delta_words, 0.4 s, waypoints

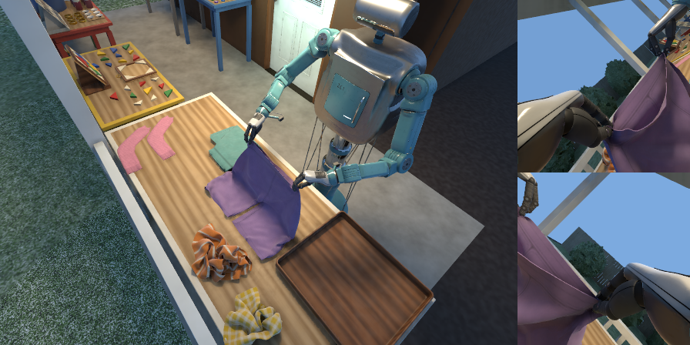R -9 894 930, -31 82 -47, -45 -57 -69, 0, tips 15 39 125, 22 50 125, 3 47 126. L 192 896 666, -56 83 -3, 83 56 4, 0, tips 14 -45 122, 21 -55 127, 2 -53 124. Base. Camera 1970, 3 77 64, 100 -4 0

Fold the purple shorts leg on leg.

R right 37 down 45 away 27 tipaway 4 tipright 2t505540478i496473485m503487492 L right 35 down 46 away 27 tipright 4t506470482i498528485m503511494 B500500500
